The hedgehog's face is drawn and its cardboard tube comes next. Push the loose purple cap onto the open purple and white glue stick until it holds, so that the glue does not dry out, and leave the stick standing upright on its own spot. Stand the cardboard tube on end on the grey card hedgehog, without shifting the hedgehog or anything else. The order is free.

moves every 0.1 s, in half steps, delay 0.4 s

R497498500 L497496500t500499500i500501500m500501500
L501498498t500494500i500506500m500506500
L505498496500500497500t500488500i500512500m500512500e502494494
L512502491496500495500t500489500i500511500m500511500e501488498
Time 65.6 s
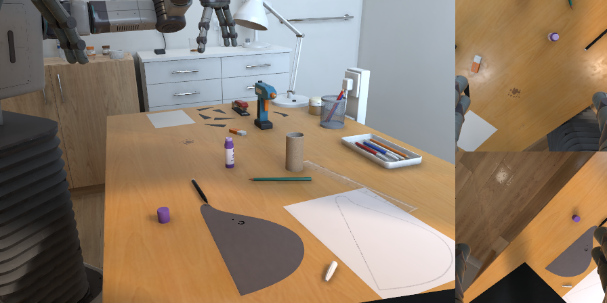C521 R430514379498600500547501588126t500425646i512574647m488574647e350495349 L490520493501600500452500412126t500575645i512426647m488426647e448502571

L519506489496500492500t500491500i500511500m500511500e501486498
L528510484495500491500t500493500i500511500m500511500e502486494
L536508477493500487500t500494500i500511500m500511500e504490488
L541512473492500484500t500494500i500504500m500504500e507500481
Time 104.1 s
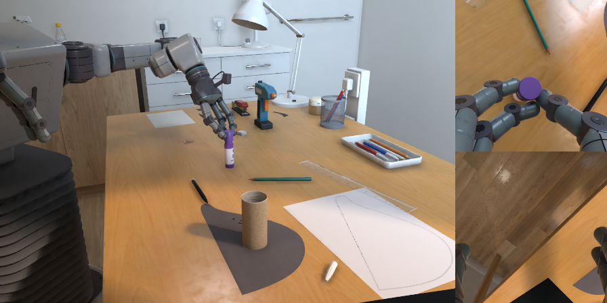C521 R419538359499600500547500588126t500425646i512574647m488574647e334514335 L493574473541582461452483414004t500513645i512482647m488502640e444535589

hold
L499506502
L499502502
L499500502
L499498502
L499496502e505492494
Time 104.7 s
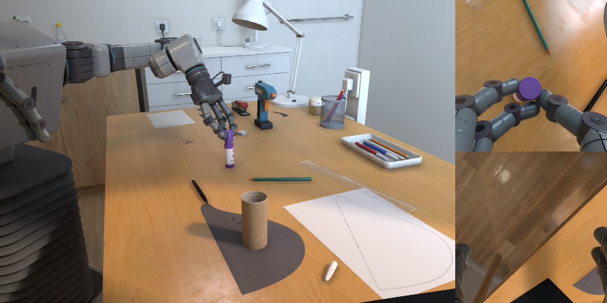C521 R419539359499600500547500588126t500425646i512574647m488574647e334514335 L493574473541582461452483414004t500513645i512481647m488502640e444535589

L497494500
L497492500
L496492502
L497492500
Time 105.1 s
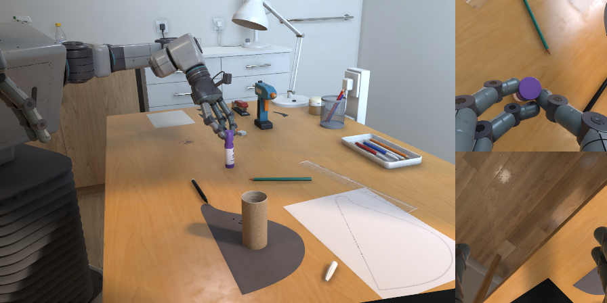C521 R419539359499600500547501588126t500425646i512574647m488574647e334514335 L493574473540583461452483414004t500513645i512481647m488502640e444534589

hold
hold
hold
L499498502
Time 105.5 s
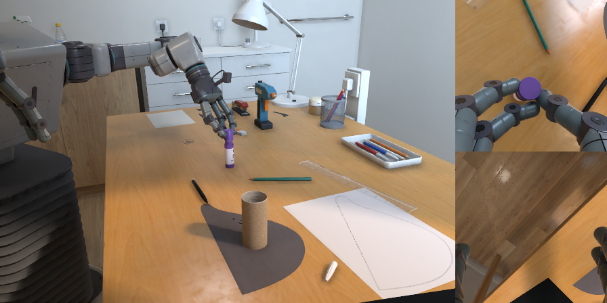C521 R419538359499600500547501588126t500425646i512574647m488574647e334514335 L493573474540583461452483414004t500513645i512481647m488502640e444533589

hold
L498500503
hold
L497500500
L497502500
L497504500
L499502502
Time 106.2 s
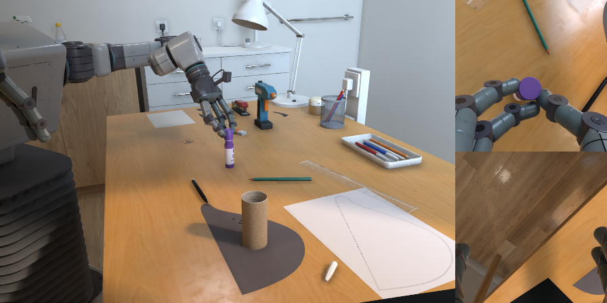C521 R419538359499600500547500588126t500425646i512574647m488574647e334514335 L493573474540583461452483414004t500513645i512481647m488502640e444534589

L499502502
hold
L498502499
hold
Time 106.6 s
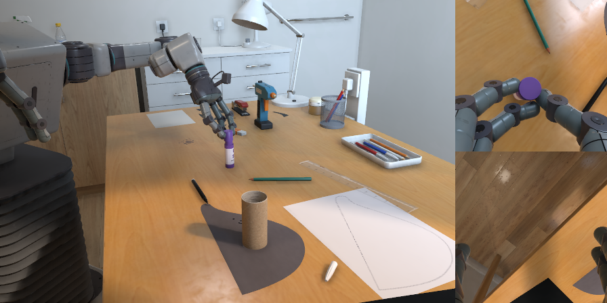C521 R419538359499600500547500588126t500425646i512574647m488574647e334514335 L492574474540583461452483414004t500513645i512481647m488502640e444534589

L497502500
hold
hold
hold
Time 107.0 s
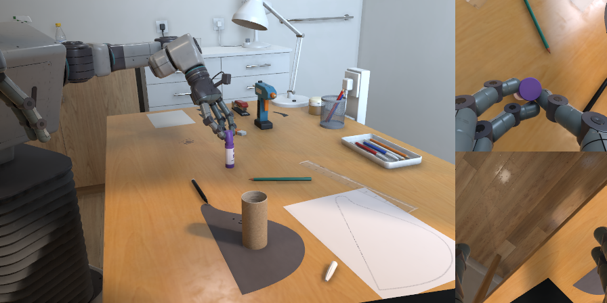C521 R419538359499600500547500588126t500425646i512574647m488574647e334514335 L492574473540583461452483414004t500513645i512482646m488502640e444534589

L499500502
hold
L497498500
L498498499
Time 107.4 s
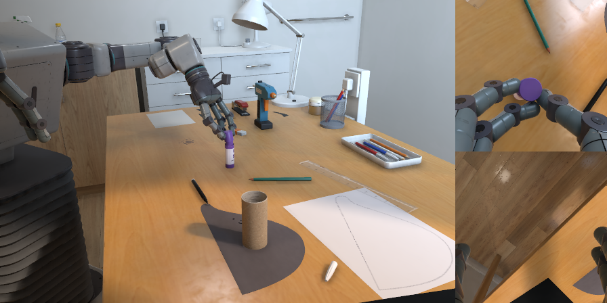C521 R419538359499600500547500588126t500425646i512574647m488574647e334514335 L492574474541583461452483414004t500513645i512482646m488502640e444534589

L498498499
L499496502
hold
hold
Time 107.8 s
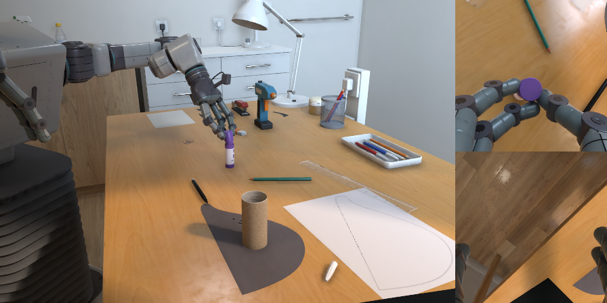C521 R419538359499600500547500588126t500425646i512574647m488574647e334514335 L492574474540583461452483414004t500513645i512482646m488502640e444534589

hold
hold
hold
L500496500
